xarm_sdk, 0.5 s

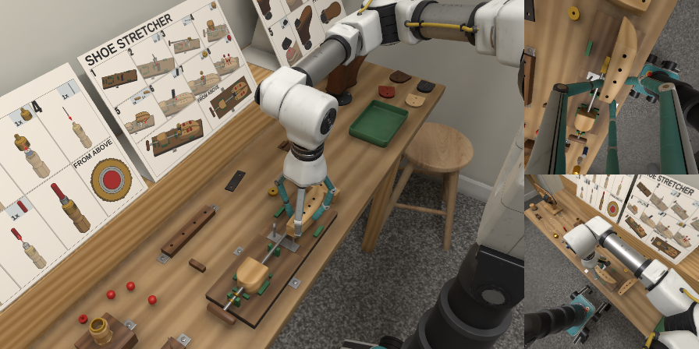R 369 -33 98, 2 -4 -100, -98 20 -3, 46, tips 0 -23 201, 29 18 200, -26 18 201. Base. Camera 125 551 835, 36 -62 -69, -87 -50 0
arm.set_servo_cartesian([368.8, -32.8, 97.7, -178.2, -2.0, -101.9])
arm.set_gripper_position(225)
arm.move_thumb(0.0, -23.1, 201.2)
arm.move_index(28.6, 17.6, 200.0)
arm.move_middle(-26.5, 18.1, 200.6)
base.move(0.0, 0.0, 0.0)

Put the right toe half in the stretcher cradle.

arm.set_servo_cartesian([368.8, -32.7, 92.8, -178.3, -2.3, -101.6])
arm.set_gripper_position(153)
arm.move_thumb(0.0, -6.2, 194.7)
arm.move_index(21.4, 5.3, 196.8)
arm.move_middle(-27.3, 6.0, 197.4)
